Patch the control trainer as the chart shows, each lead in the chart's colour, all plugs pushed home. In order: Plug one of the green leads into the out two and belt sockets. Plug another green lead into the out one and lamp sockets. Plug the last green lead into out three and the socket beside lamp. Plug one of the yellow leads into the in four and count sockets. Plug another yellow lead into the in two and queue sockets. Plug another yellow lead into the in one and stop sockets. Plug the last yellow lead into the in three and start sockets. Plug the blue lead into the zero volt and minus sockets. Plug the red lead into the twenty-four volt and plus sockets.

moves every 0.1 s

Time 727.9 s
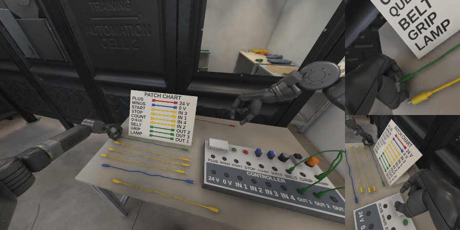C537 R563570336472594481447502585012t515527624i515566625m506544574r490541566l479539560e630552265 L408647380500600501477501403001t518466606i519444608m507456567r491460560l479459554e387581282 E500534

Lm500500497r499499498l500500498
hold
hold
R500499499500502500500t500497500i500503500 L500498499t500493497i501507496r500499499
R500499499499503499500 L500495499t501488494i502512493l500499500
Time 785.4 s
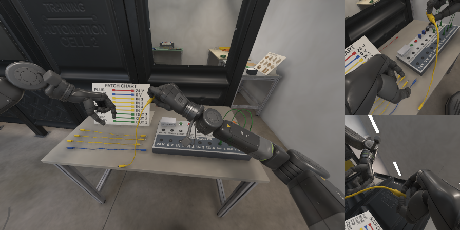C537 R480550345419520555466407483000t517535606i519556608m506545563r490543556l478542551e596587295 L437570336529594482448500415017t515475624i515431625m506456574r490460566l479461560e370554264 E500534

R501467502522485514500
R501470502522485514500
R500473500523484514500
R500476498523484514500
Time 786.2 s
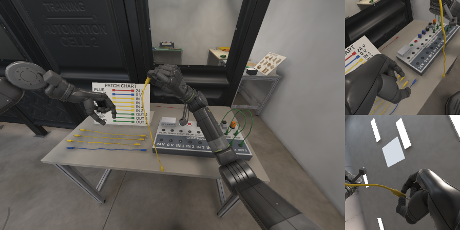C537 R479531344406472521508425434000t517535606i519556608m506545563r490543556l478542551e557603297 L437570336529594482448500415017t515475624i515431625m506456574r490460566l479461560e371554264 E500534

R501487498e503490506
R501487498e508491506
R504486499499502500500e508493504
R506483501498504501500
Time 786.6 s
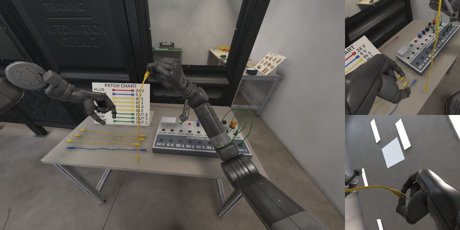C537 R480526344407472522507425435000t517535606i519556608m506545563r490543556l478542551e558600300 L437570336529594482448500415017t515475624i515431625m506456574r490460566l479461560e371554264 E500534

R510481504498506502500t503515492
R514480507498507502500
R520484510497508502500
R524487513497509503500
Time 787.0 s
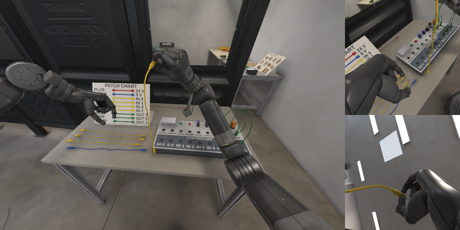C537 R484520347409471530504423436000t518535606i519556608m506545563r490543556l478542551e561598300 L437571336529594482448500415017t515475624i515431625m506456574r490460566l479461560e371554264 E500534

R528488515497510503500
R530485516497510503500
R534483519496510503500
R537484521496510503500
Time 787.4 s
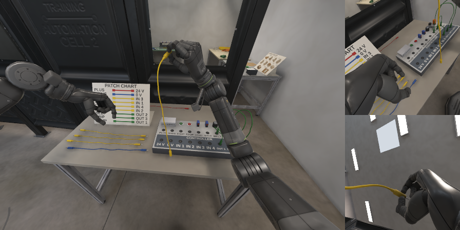C537 R497514356416469545498420440000t518535606i519556608m506545563r490543556l478542551e567597300 L437571336529594482448500415017t515475624i515431625m506456574r490460566l479461560e371554264 E500534

R538491523497510503500
R537499521497510503500 L503500500
R532502518497509503500 L511507507
R528502516497508503500 L520515515500501500500
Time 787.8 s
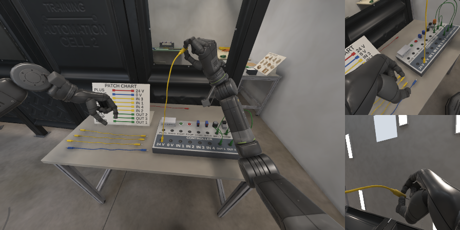C537 R509513363423468555494417444000t518535606i519556608m506545563r490543556l478542551e573597300 L438571337529594482448500415017t515475624i515431625m506456574r490460566l479461560e371555265 E500534

R526502515498507503500 L530522523500503500500
R525504514498506502500 L535527528500503500500
R521507511498505501500 L538529530501503500500
R516509507498504501500 L538529530501503500500
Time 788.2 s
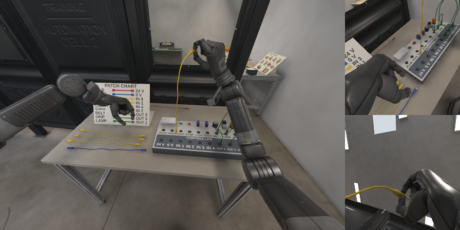C537 R519516370429468563491415447000t518535606i519556608m506545563r490543556l478542551e575598298 L452583348528594480444500417017t515475624i515431625m506456574r490460566l479461560e378558276 E500534

R510511502 L537528529501503500500
R505510498 L537529529501503500500e530509532
R500509500 L537529530
R495508504 L538529530501502500500
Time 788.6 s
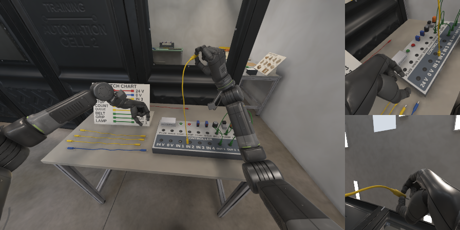C537 R520520371430468564491415448000t518535606i519556608m506545563r490543556l478542551e576601296 L466594360528594480441500419017t515475624i515431625m506456574r490460566l479461560e389562289 E500534

R488506510 L538530531501503500500
R482504515 L537529531500503500500
R478502518 L536528530500503500500
R477501520 L535527528501502500500
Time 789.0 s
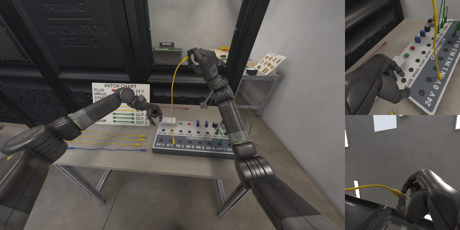C537 R513522377430468564491415448000t518535606i519556608m506545563r490543556l478542551e569599299 L480606372527594478437499422017t515475624i515431625m506456574r490460566l479461560e405567300 E500534

R478500518 L530523523501502500500
R481499515 L522517517
R488499508t503515493i503484489 L512508509
L505503503501500500500
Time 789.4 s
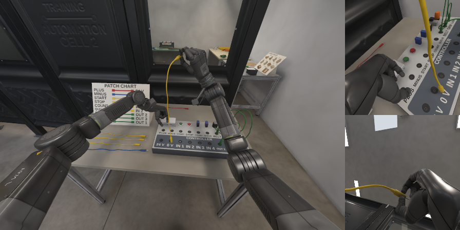C537 R507522382430468564491415448000t518535606i519556608m506545563r490543556l478542551e562594302 L487613378526594477436499423017t515475624i515431625m506456574r490460566l479461560e418571305 E500534

R500499499
hold
hold
hold
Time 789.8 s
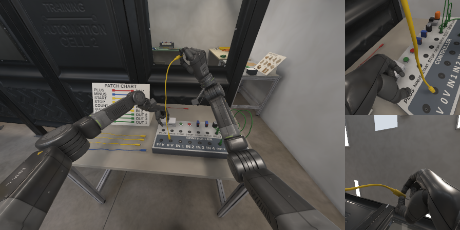C537 R507522383430468564491415448000t519535606i519556608m506545563r490543556l478542551e562594302 L487613379526594478436500423017t515475624i515431625m506456574r490460566l479461560e418571305 E500534

hold
hold
hold
hold
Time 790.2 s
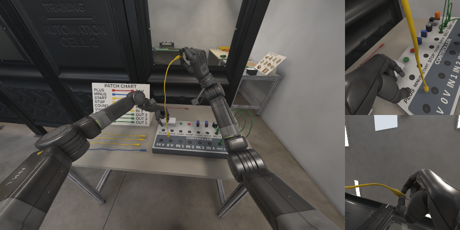C537 R507522383430468564491415448000t519535606i519556608m506545563r490543556l478542551e562594302 L487613379526594478436500423017t515475624i515431625m506456574r490460566l479461560e418571305 E500534

hold
hold
hold
L499504491497500497500t501498500
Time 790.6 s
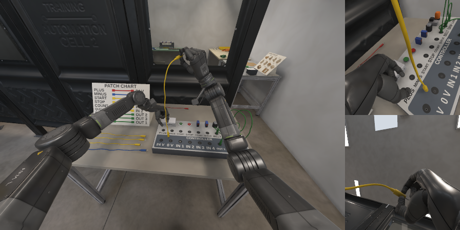C537 R507522383430468564491415448000t519535606i519556608m506545563r490543556l478542551e562594302 L487613379526594478436500423017t515475624i515431625m506456574r490460566l479461560e418571305 E500534

L499510483495500494500t501495500i500504500e489510495
L503515478494500494500t500495500e487512493
L509515478496500495500i500504500
L513511481497500497500t500497499i500503499
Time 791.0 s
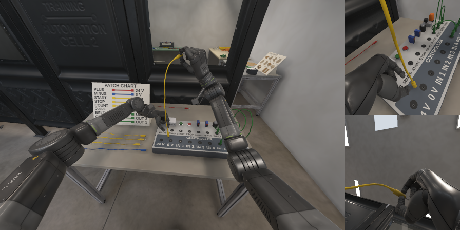C538 R507522382430468564491415448000t519535606i519556608m506545563r490543556l478542551e563594302 L490618371533590472436500423010t515470624i516434625m506456574r490460566l479461560e414574302 E500534

L512507486t501490497i501510497m500500498r500500498l500500498
L508502492t500499500i500501500m500501500r500500499l500500499
L504500496t501493499i501507499m500500498r500500498l500500499
Lt501489497i502511497m500500497r500500497l501500497
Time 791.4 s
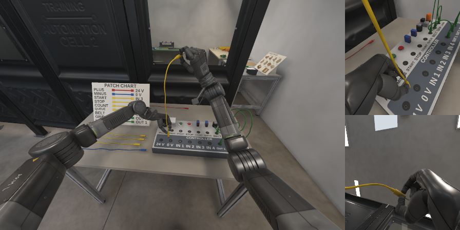C538 R507522382430468564491415448000t519535606i519556608m506545563r490543556l478542551e562594302 L492619368534590471436499423001t516465623i516440624m506457573r490460565l478461559e413576302 E500534

Lt499504501i499497501m500500501r500500501l500500501
Lt499508502m500500502
Lt499511502i498491502r500500502l500500502
Lt500505501i499496501r500500501
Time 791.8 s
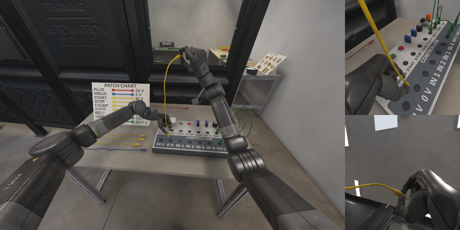C538 R507522383430468564491415448000t519535606i519556608m506545563r490543556l478542551e563594302 L492619368534590471436499423009t515470624i515436625m506457574r490460566l478461559e413576302 E500534

Lt500501500i500499500
hold
Li500501500
hold
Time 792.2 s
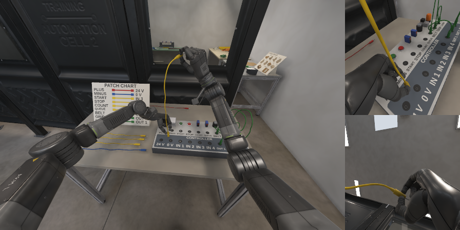C538 R507522382430468564491415448000t519535606i519556608m506545563r490543556l478542551e563594302 L492619368534590471436499423009t515470624i515436625m506456574r490460566l479461559e413576302 E500534

hold
L501499499t500495500i500505500
L502500499i500506500
Li501506500
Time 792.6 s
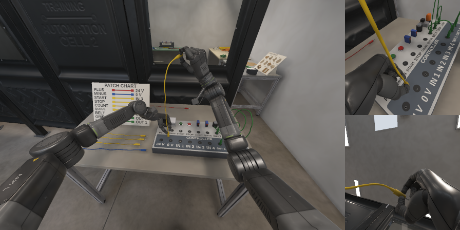C538 R507522382430468564491415448000t519535606i519556608m506545563r490543556l478542551e563594302 L492619368534590471436499423004t515467624i515440626m506457574r490460566l479461559e413576302 E500534

Lt500496500i501506500
Lt500496500i501506500
Lt500496500i501506500
Lt500499499i500503499
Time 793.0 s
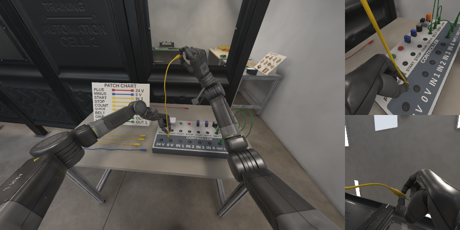C538 R507522382430468564491415448000t519535606i519556608m506545563r490543556l478542551e563594302 L493619368534590471436499423000t515464625i516445627m506457574r490460566l479461559e413576302 E500534

Lt500495498i501506497m500500499r500500499
Lt501490497i502510496m500500497r500500497l501500498
Lt501484496i502513495
Lt501483495i502513495m500500497r500500497l501500497
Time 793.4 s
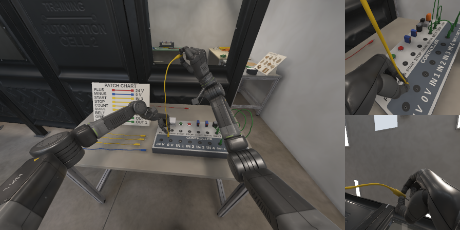C538 R507522383430468564491415448000t519535606i519556608m506545563r490543556l478542551e562594302 L493619368534590471436499423000t515466625i517450625m506456571r490460563l479461558e413576302 E500534

Lt501482495m500500497r500500497
Li502512495m500500497l501500497
Lm500500497r500500497
hold
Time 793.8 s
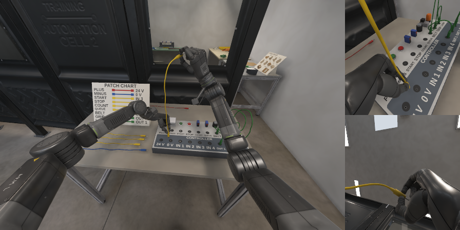C538 R507522383430468564491415448000t519535606i519556608m506545563r490543556l478542551e563594302 L493619368534590471436499423000t514464625i516447626m506456568r490460561l479461555e413576302 E500534

Lt502484495m500500497r500499497l500500498
Rt501514493
hold
Lm500500497r500499498l500499499
hold
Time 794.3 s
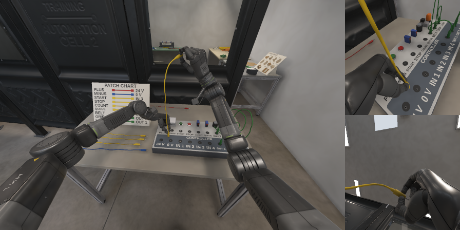C538 R507522383430468564491415448000t519535606i519556608m506545563r490543556l478542551e562594302 L493619368534590471436499423000t514463625i516447626m506456564r490459557l479460552e413576302 E500534

hold
Lm500499499r499499499l500499499
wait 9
R503498499 L501497498
R515494502501498500500 L505489494501502500500
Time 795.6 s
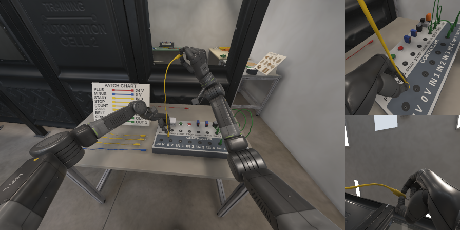C538 R507522383430468564491415448000t519535606i519556608m506545563r490543556l478542551e563594302 L493619368534590471436499423000t514463625i516447626m506455563r490458556l478459551e413576302 E500534

R529491503502496499500 L512480488502505501500
R542492495502495498500e523489501 L523479477502510501500
R547496483502494497500e530499494 L533485468503514501500
R549499474502493497500 L539492462503517501500
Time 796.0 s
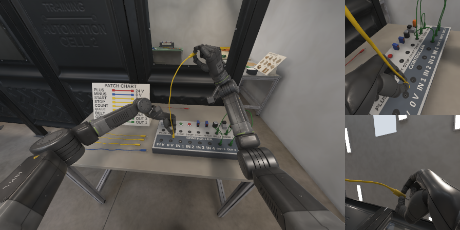C537 R523520380425469558492417445000t519535606i519556608m506545563r490543556l478542551e571591302 L502613359529591470426501433000t514463625i516447626m506455563r490458556l478459551e414574303 E500534

R549501471502493497500 L541495461504517501500
R548501470502493498500 L540496461503517501500
R546500470502494498500 L539497461503517501500e520498507
R542500473502495498500 L536497464503516501500
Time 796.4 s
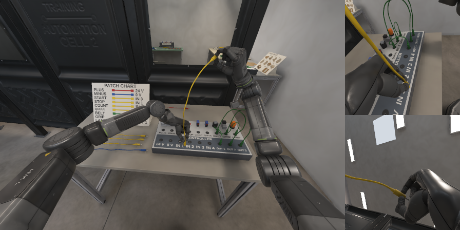C538 R541521369419470551494418443000t519535606i519555608m506545563r490543556l478542551e584593297 L517612345520593468413502452000t514463625i516447626m506455563r490458556l478459551e420574305 E500534

R536499478502496499500 L530497469503513501500
R523499486 L518498481501508500500
L506498492
hold
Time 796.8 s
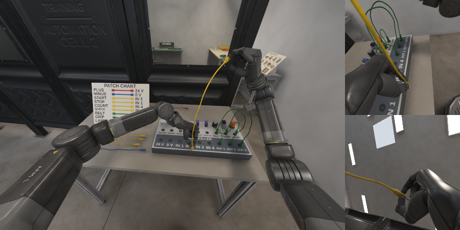C537 R549521364418470548496419442000t519535606i519555608m506545563r490543556l478542551e591594294 L523612339516593468408502460000t514463625i516447626m506455563r490458556l478459551e425573307 E500534

hold
L499499499
hold
hold
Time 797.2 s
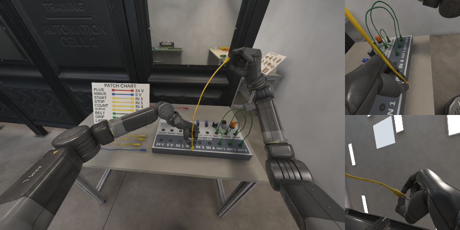C538 R549521364418470548496419441000t519535606i519555608m506545563r490543556l478542551e591594294 L523612339516593468408502460000t514463625i516447626m506455563r490458556l478459551e426573307 E500534

R499499498
R498499498
hold
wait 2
B503497502
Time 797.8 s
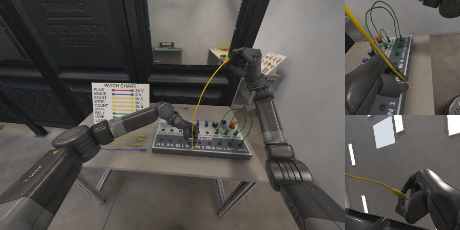C538 R549521364418470548496419441000t519535606i519555608m506545563r490543556l478542551e591594294 L523612339516593468408502460000t514463625i516447626m506455563r490458556l478459551e426573307 E500534

B510489506
B520478512
B530468517
R505502503 B537460520
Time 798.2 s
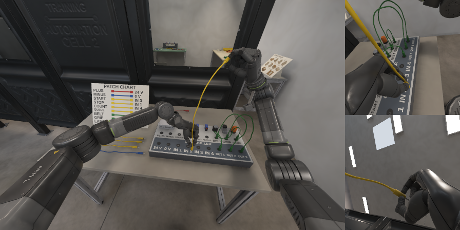C537 R549520365418470548496419441000t519535606i519555608m506545563r490543556l478542551e590594292 L524611339517593468408503460000t514463625i516447626m506455563r490458556l478459551e425574307 E500534

B539457522
B537459522
Rt500514493i504484488 B533465519
B525473514
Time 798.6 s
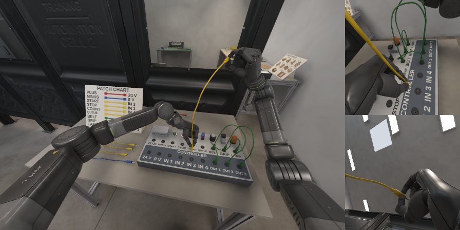C538 R548521364418469548496419442000t518535606i519556608m506545563r490543556l478542551e588594291 L522612338516593468408502460000t514463625i516447626m506455563r490458556l478459551e423573305 E500534

B514485508
R496497496500500499500
hold
hold
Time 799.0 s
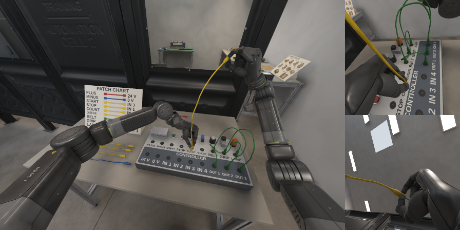C537 R548520363417470548495419441000t518535606i519556608m506545563r490543556l478542551e591594294 L523611338516593468408503460000t514463625i516447626m506455563r490458556l478459551e425573307 E500534

hold
hold
hold
hold
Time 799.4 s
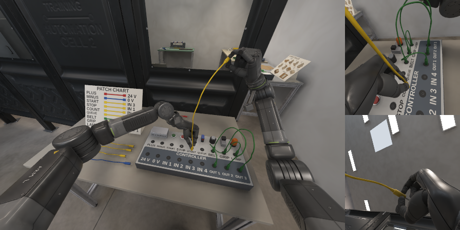C538 R548521364418470548496419442000t518535606i519556608m506545563r490543556l478542551e591594293 L523612338516593468408502460000t514463625i516447626m506455563r490458556l478459551e425573306 E500534

hold
hold
hold
hold
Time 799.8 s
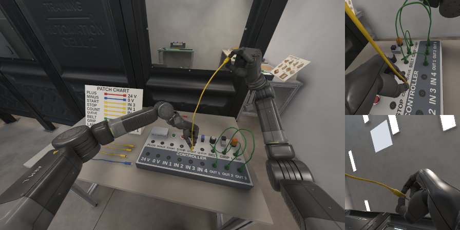C537 R548521364417470548495419442000t518535606i519556608m506545563r490543556l478542551e591594294 L523611339516593468408502460000t514463625i516447626m506455563r490458556l478459551e426573307 E500534

R508499498502496499500 L510497489
R516499495504492497500 L520496478
R524500489506489496500 L529497469
R525505485506488495500 L530502470
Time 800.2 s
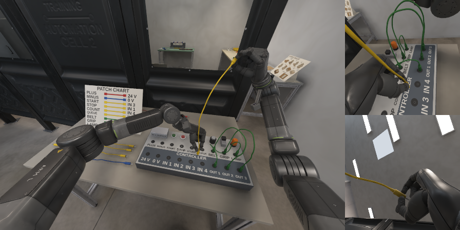C538 R554521362413471539498422438000t518535606i519556608m506545563r490543556l478542551e593590295 L530611332516593468408502460000t514463625i516447626m506455563r490458556l478459551e428573307 E500534

R517518488505489496500 L523511477500501500500
R506528494504492497500 L512517487
R497524498502495498500 L502515495
R496510499 L499505498
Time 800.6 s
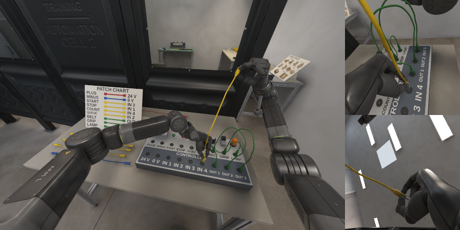C538 R558530359408472528503425434000t518535606i519556608m506545563r490543556l478542551e593588295 L536616326516593467408502461000t514463625i516447626m506455563r490458556l478459551e432576307 E500534

hold
hold
hold
hold
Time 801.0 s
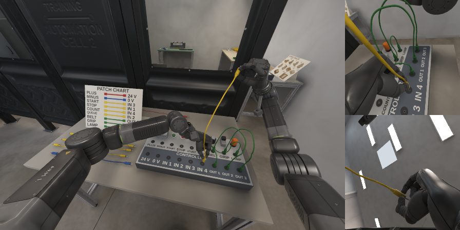C537 R558530359408473527503425434000t518535606i519556608m506545563r490543556l478542551e593588296 L536616326516593468408502461000t514463625i516447626m506455563r490458556l478459551e432576308 E500534

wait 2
L499499499
hold
L499501499
L498502499500500501500
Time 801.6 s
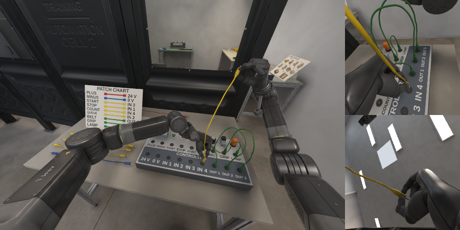C538 R558530359408473527503425434000t518535606i519556608m506545563r490543556l478542551e593588296 L536616326516593468408502461000t514463625i516447626m506455563r490458556l478459551e432576307 E500534

L498504499
L498504499
L499505498
L499505499
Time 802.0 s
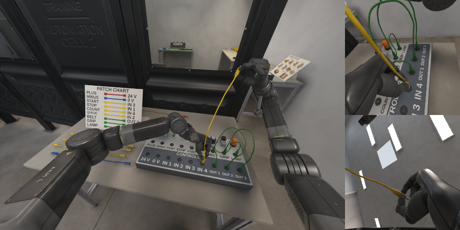C538 R558530359408473527503425434000t518535606i519556608m506545563r490543556l478542551e593588296 L536618326515593467408501461000t514463625i516447626m506455563r490458556l478459551e432577307 E500534

L499506499
L499505499e501500500
L499503498
L499502499
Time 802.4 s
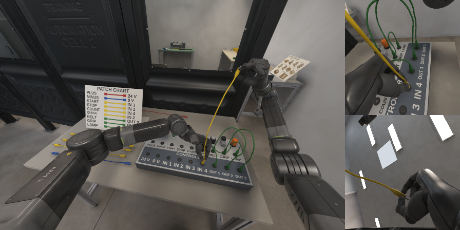C537 R558530359408473527503425434000t518535606i519556608m506545563r490543556l478542551e593588296 L536620326515593468408501461000t514463625i516447626m506455563r490458556l478459551e432577307 E500534

hold
hold
hold
L499503499t502483495i503517494r500499499l500499499
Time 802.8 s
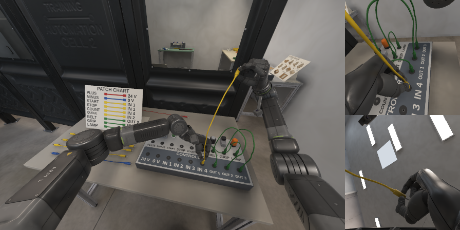C537 R558530359408473527503425434000t518535606i519556608m506545563r490543556l478542551e593588296 L536620326515593467408501461000t514463625i516447626m506455563r490458556l478459551e432577307 E500534

L499506499t502482494i503518493
L498509498t502481494
L498509498
L498511498
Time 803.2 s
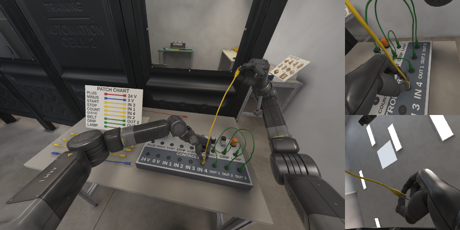C537 R558530359408473527503425434000t518535606i519556608m506545563r490543556l478542551e593588296 L536622327516593468408502461000t515462625i523447626m506455563r490457555l478458550e432578307 E500534

L499513499
L499514498
L499514498
hold
